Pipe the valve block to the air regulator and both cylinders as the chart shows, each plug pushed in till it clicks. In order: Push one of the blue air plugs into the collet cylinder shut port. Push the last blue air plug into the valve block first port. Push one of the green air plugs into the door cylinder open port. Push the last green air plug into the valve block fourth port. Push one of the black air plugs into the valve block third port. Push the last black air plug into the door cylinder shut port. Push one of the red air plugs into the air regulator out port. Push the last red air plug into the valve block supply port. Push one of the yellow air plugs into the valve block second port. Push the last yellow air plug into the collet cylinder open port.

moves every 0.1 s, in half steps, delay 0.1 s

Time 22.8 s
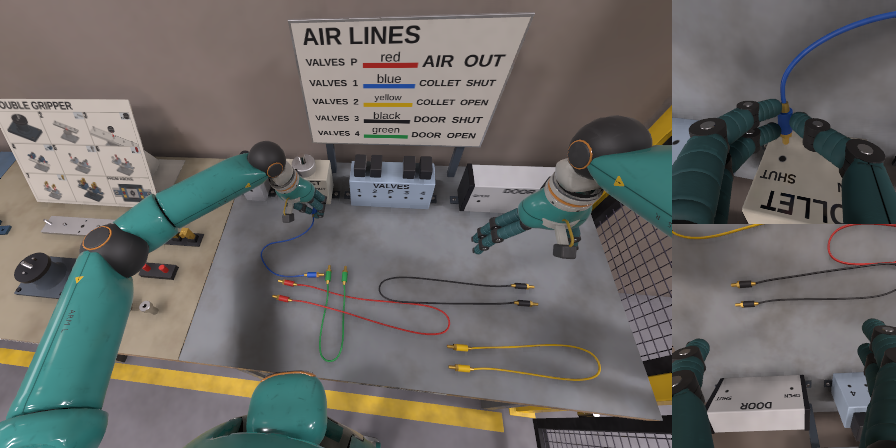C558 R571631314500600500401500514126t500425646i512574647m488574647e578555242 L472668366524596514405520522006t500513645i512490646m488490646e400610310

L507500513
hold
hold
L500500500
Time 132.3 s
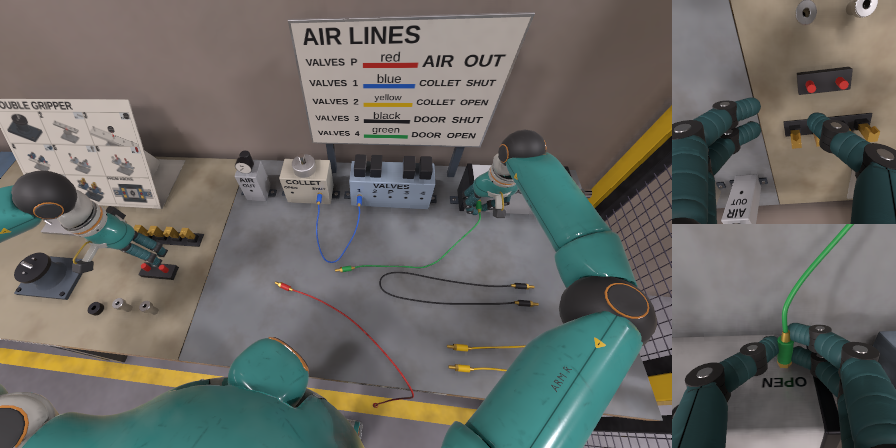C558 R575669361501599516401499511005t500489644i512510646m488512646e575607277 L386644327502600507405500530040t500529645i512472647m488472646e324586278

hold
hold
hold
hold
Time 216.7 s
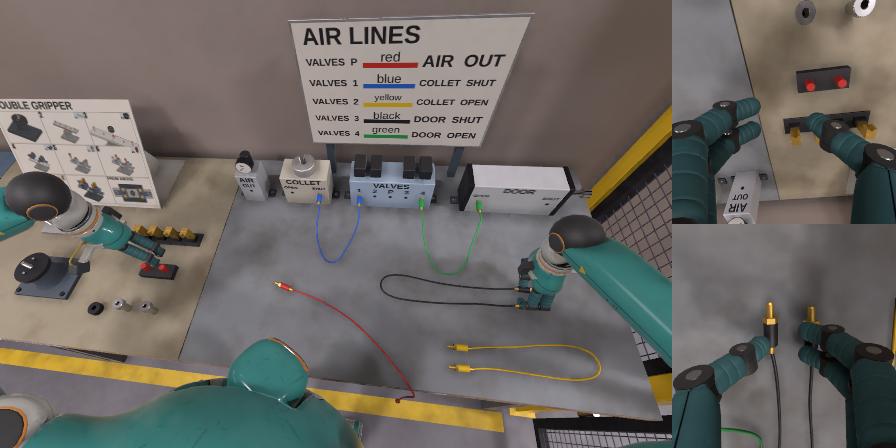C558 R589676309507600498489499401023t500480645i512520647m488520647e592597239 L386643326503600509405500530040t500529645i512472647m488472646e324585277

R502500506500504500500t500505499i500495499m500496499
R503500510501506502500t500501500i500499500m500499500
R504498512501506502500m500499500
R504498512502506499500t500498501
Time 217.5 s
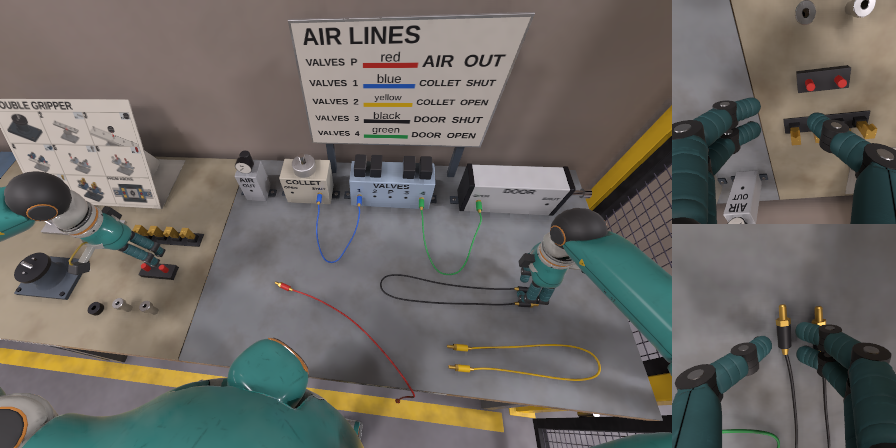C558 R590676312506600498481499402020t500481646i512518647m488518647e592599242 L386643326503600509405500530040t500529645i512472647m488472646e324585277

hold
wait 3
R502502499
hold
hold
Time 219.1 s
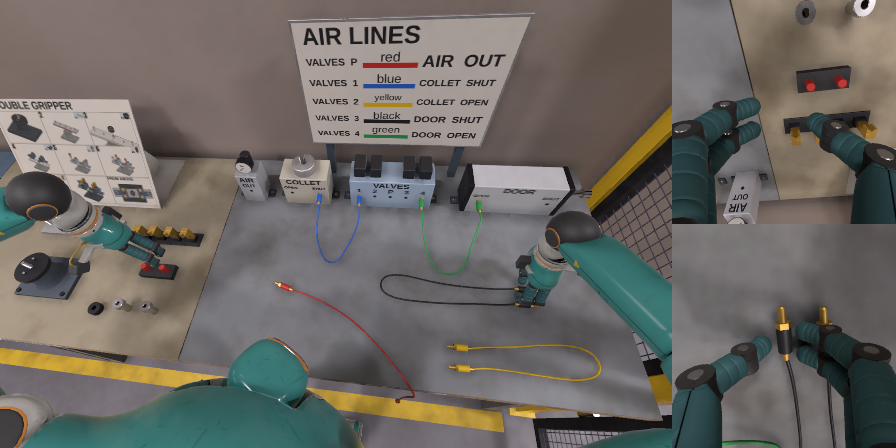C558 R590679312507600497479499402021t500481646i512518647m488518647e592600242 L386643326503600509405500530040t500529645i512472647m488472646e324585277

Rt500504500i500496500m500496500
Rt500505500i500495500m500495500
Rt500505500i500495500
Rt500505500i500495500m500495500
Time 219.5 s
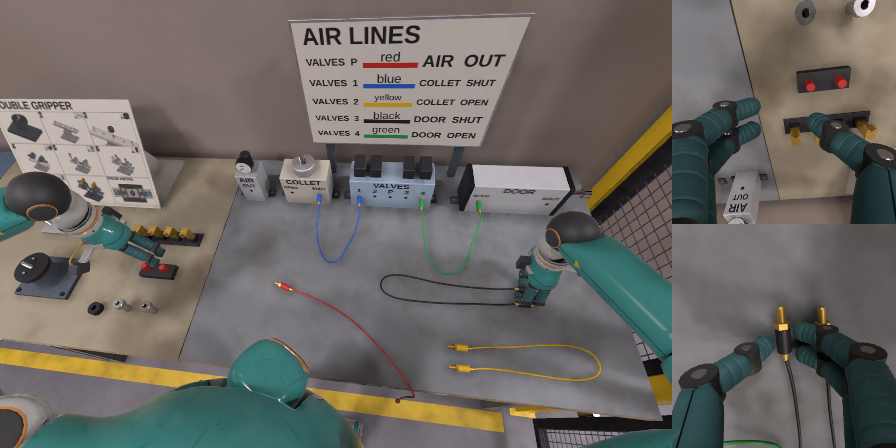C558 R590679312507600497479499402015t500484646i512515647m488517647e592600242 L386643326503600509405500530040t500529645i512472647m488472646e324585277

Rt500505500i500495500m500494500
Rt500505500i500495500
Rt500500499i500500499m500493500
Rt500499499i500500499m500493499
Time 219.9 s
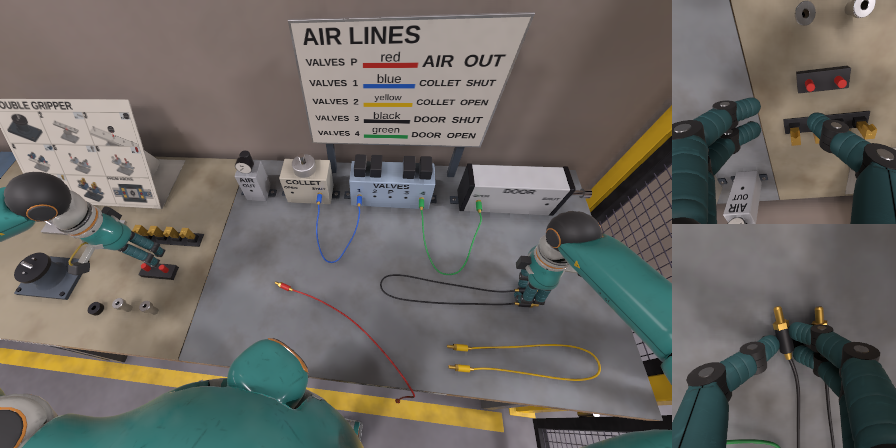C558 R590678312507600497479498402009t500487646i512512648m488515648e592600242 L386643326503600509405500530040t500529645i512472647m488472646e324585277

Rm500492499
Rm500492499
Rt500501500i500499500m500497499
Rt500505499i500497499m500495498
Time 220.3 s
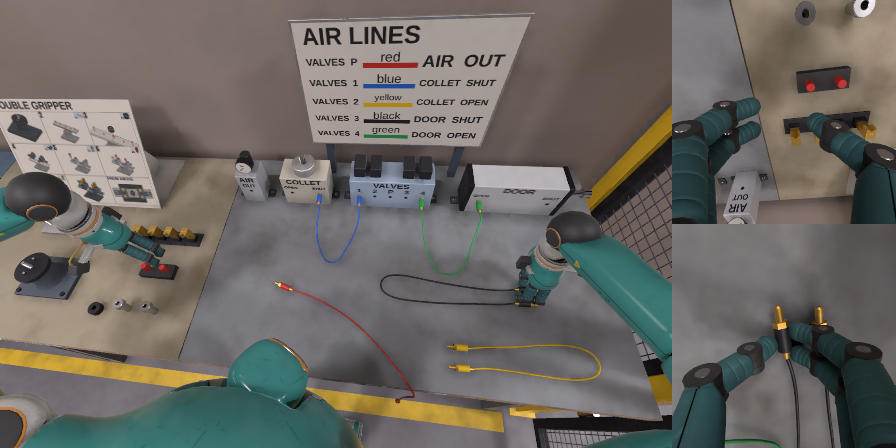C558 R590678312506600497479498402010t500486645i512512647m488512648e592600242 L386643326503600509405500530040t500529645i512472647m488472646e324585277

Rt500508497i500494498m500493497
hold
Rt500507497i500494498m500492497
hold
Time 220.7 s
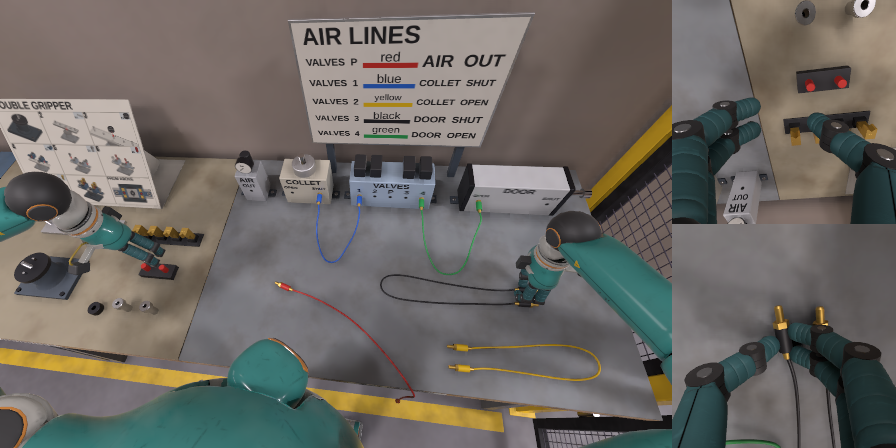C558 R590678312506600497479498402007t500488645i512511646m488512647e592600242 L386643326503600509405500530040t500529645i512472647m488472646e324585277

hold
R501498502
R501492502
R501486502t500505498i500495498m500494498
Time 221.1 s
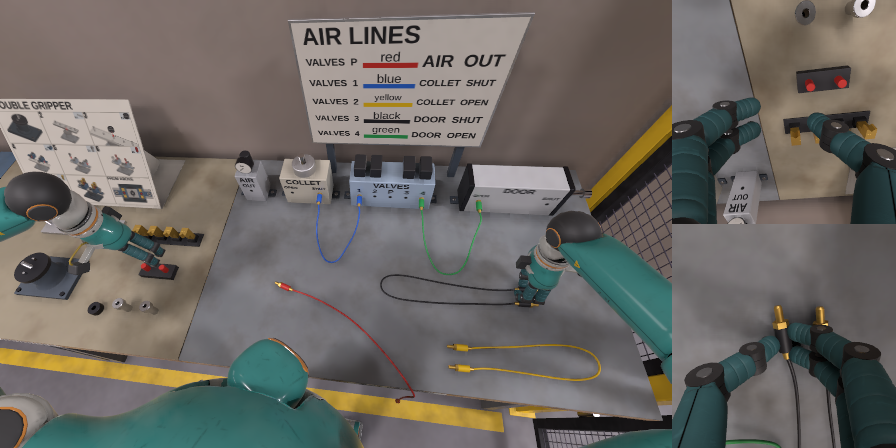C558 R590678312507600497479499402006t500488645i512511646m488511647e592600242 L386643326503600509405500530040t500529645i512472647m488472646e324585277

R500484500i500496499m500495499
R500486500
R500486500t500505498m500495498
hold
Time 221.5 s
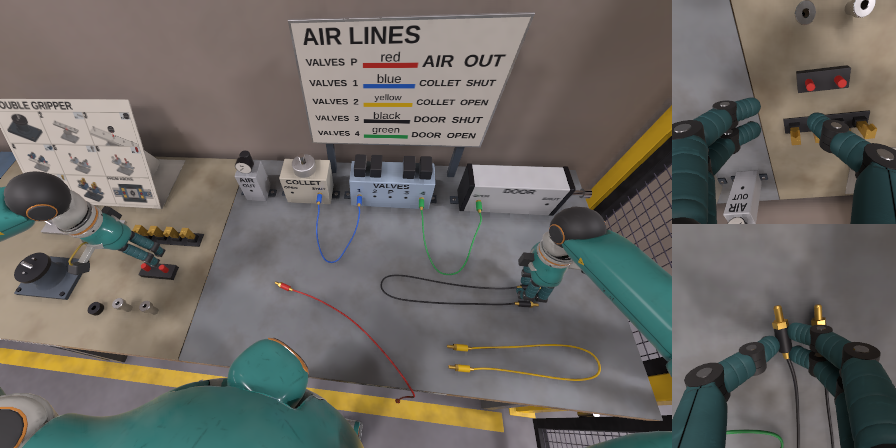C558 R590675312507600497479499402007t500487645i512511647m488511648e592598241 L386643326503600509405500530040t500529645i512472647m488472646e324585277

hold
hold
hold
R493498500500496500500
R486494501500492500500
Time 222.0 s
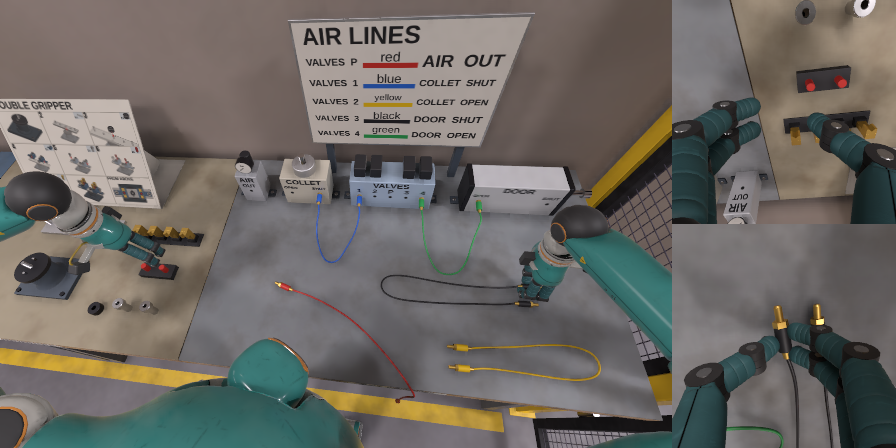C558 R590674312507600497479499402007t500487645i512511647m488511647e592598241 L386643326503600509405500530040t500529645i512472647m488472646e324585277

R480490503500488500500
R475488504497484500500
R468486507497478500500
R462484509499474498500
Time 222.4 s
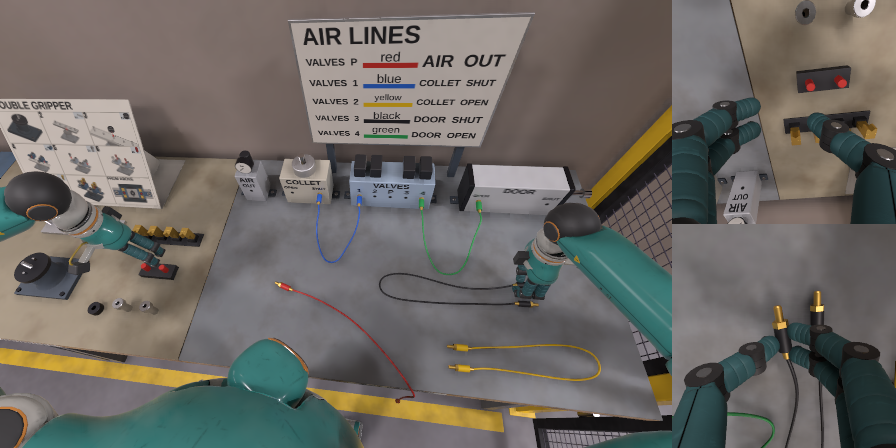C558 R585672313507600497490498401007t500487645i512511647m488511647e592598243 L386643326503600509405500530040t500529645i512472647m488472646e324585277

R457482510499472498500
R454482513497470500500
R453484514498470501500
R453486514500470500500
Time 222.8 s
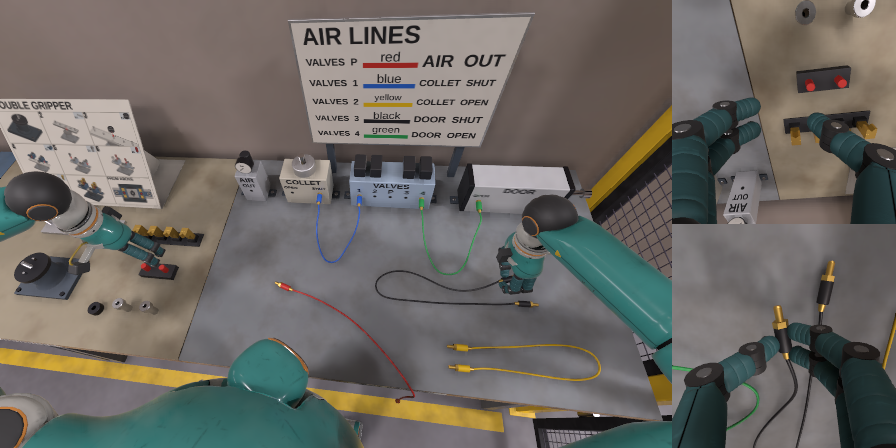C558 R577669315508600498509497400007t500487645i512511647m488511647e591598245 L386643326503600509405500530040t500529645i512472647m488472646e324585277

R451490512499468498500
R451492515497468500500
R452494517497470500500
R452496517499470498500
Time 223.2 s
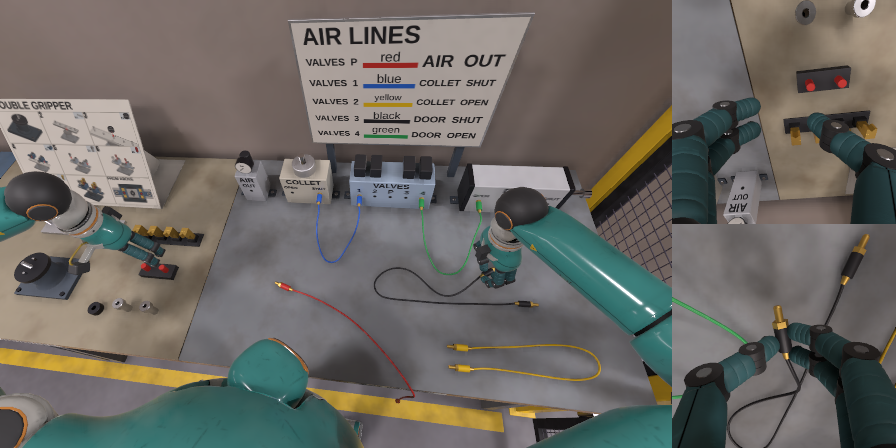C558 R565666319509600499534496406007t500487645i512511647m488511647e589600252 L386643326503600509405500530040t500529645i512472647m488472646e324585277

R451498518499470498500
R449498519497470500500
R450498521498470501500
R451498522499470498500
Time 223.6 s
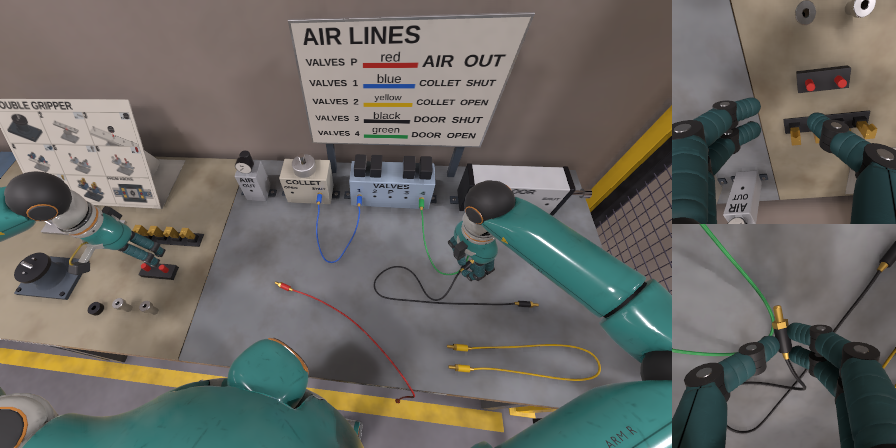C558 R555665323510599500555494416007t500487645i512511647m488511647e586603260 L386643326502600509405500530040t500529645i512472647m488472646e324585277

R451496525499468498500e479502541
R451498525499468498500
R454498525500470500500
R457500526498470501500
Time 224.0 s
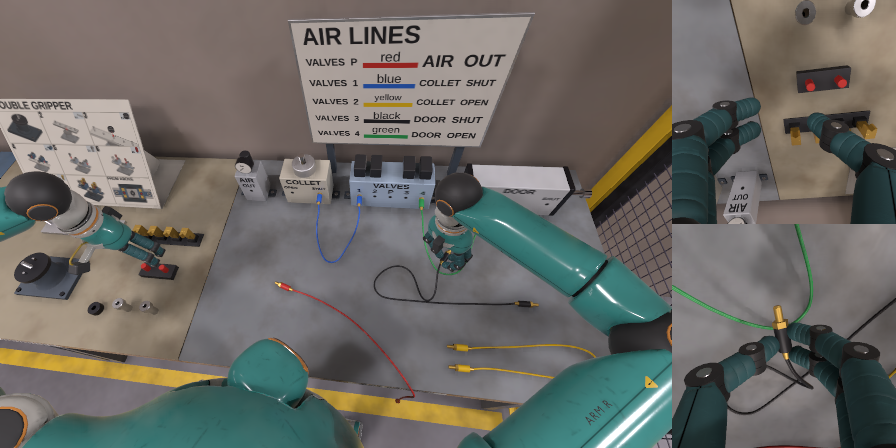C558 R545665328511599501571493430007t500487645i512511647m488511647e583604267 L386643326502600509405500530040t500529645i512472647m488472646e324585277

R460498531497470500500
R463500531499470498500
R467502533499468498500
R472502536499468498500
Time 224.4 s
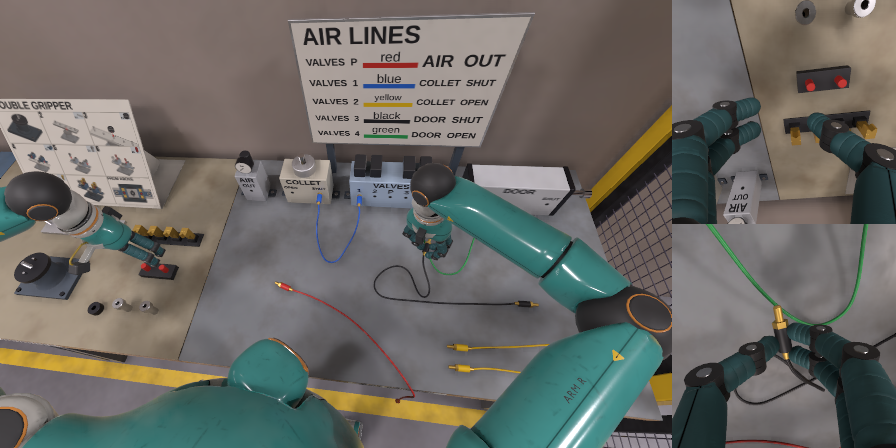C558 R536665335511599502586491450007t500487645i512511647m488511647e576606277 L386643326502600509405500530040t500529645i512472647m488472646e324585277

R475504542500470500500
R475506547500472500500
R481506550500478500500
R488508550500484500500
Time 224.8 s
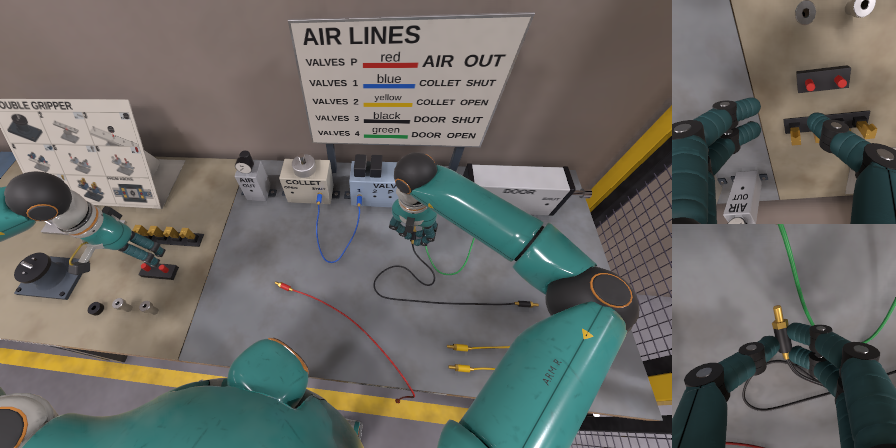C558 R530666344511599504595491470007t500487645i512511647m488511647e569608284 L386643326502600509405500530040t500529645i512472647m488472646e324585277

R494508548
R497506542
R498504537
R499502531
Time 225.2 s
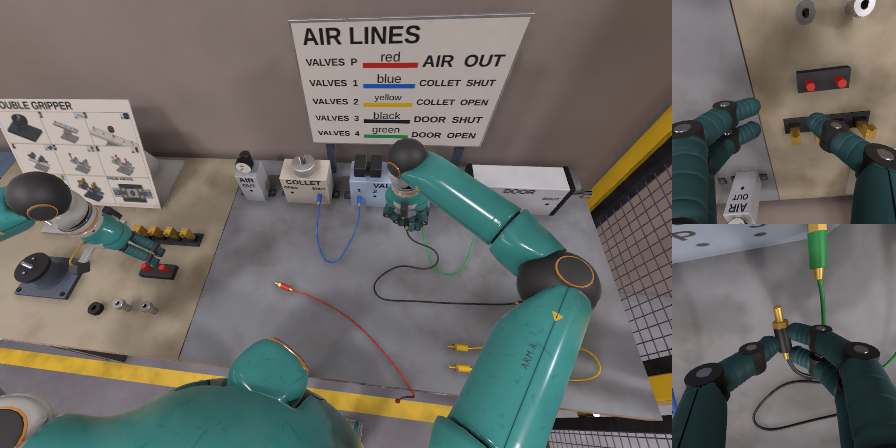C558 R529667354511599504596491475007t500487645i512511647m488511647e563609290 L386643326502600509405500530040t500529645i512472647m488472646e324585277

R501502524i500495498m500496499
R502502516
R500502507
hold
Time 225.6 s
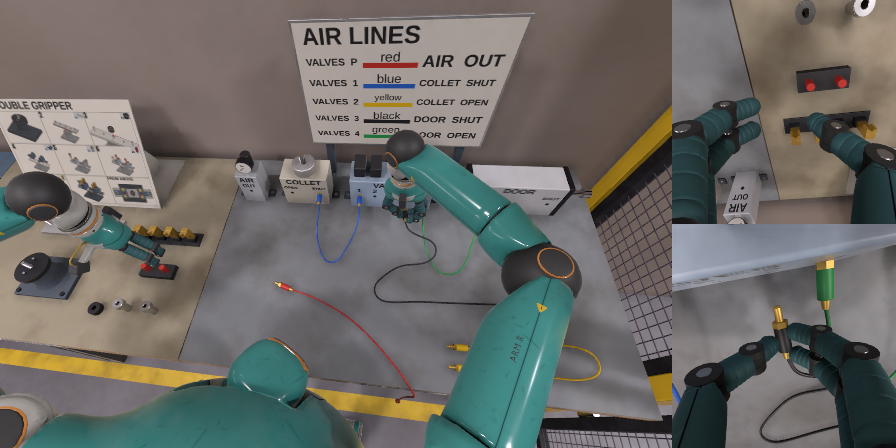C558 R529668359511599504596491475007t500487645i512511647m488512647e560609291 L386643326503600509405500530040t500529645i512472647m488472646e324585277

hold
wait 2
R501500502
R501502502
hold
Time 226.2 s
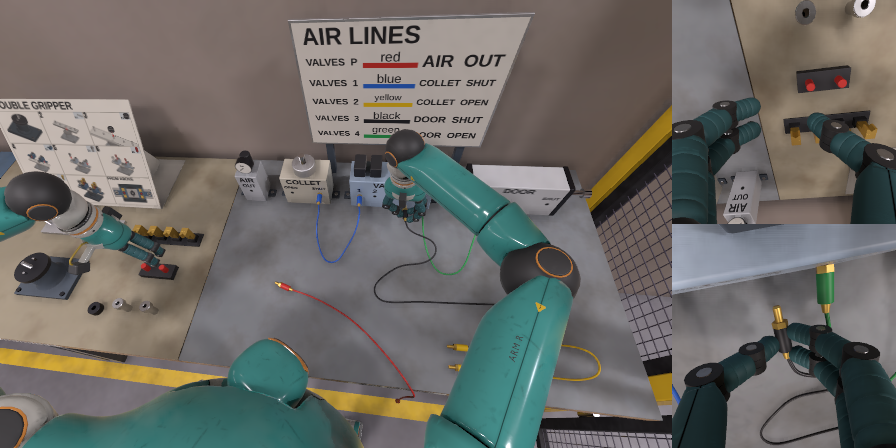C558 R529668359511599505596491475007t500487645i512511646m488512648e560609292 L386643326503600509405500530040t500529645i512472647m488472646e324585277

hold
hold
R501500502499500498500
R501498504
R502498509
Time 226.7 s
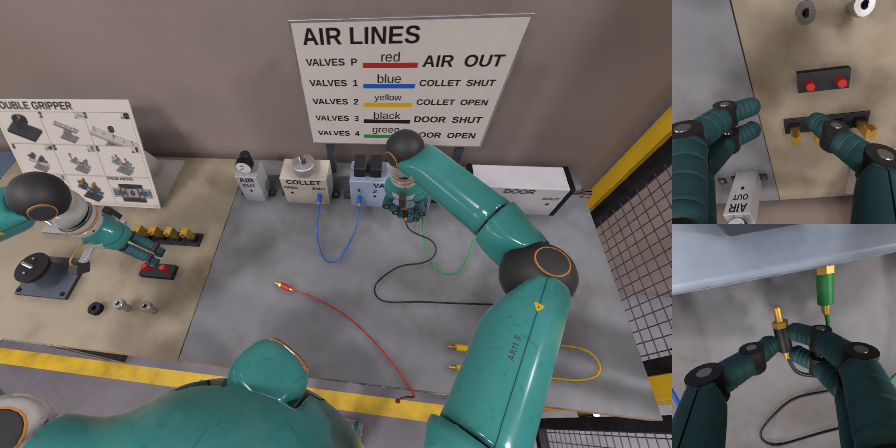C558 R529668360511599504596490475007t500487645i512511646m488512648e560609292 L386643326503600509405500530040t500529645i512472647m488472646e324585277

R503498510500502500500
R501498512
R501498512
R500498510500502500500
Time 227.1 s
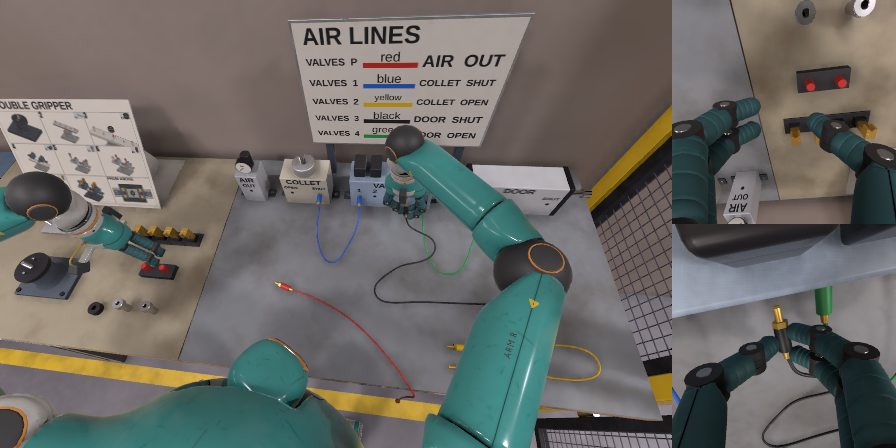C558 R530668362511599504596490474007t500487645i512511646m488512648e558609293 L386643326503600509405500530040t500529645i512472647m488472646e324585277

R502498509
R503500508
R503500508
R500500507
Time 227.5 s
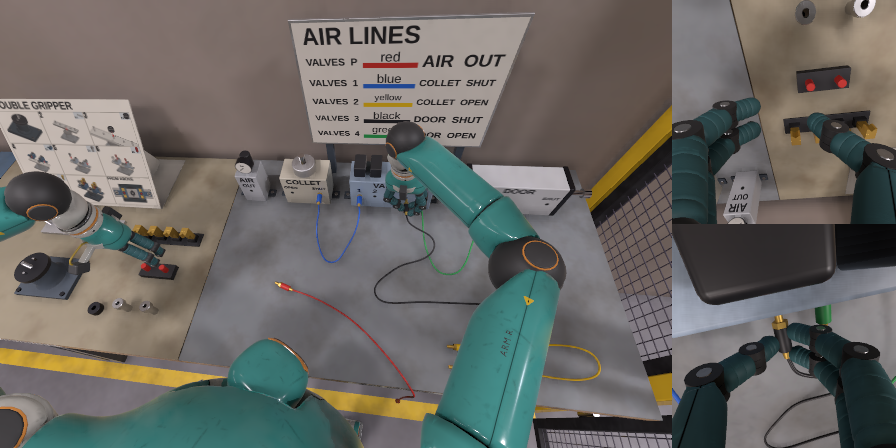C558 R530667364511599504596490473007t500487645i512511646m488512648e556609294 L386643326503600509405500530040t500529645i512472647m488472646e324585277

R499500506
R499500506
R500500507
R502500506
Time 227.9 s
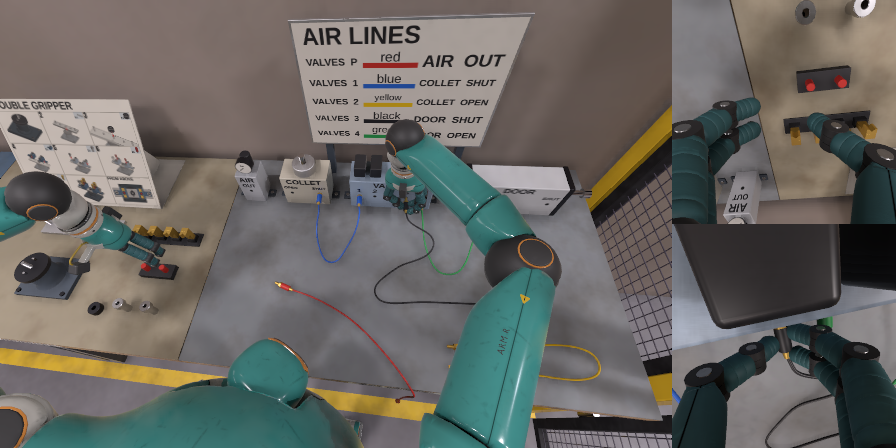C558 R530667365511599504596490473007t500487645i512511646m488512648e555609295 L386643326503600509405500530040t500529645i512472647m488472646e324585277

R502500506
hold
R501500504
Ri500495498m500494498
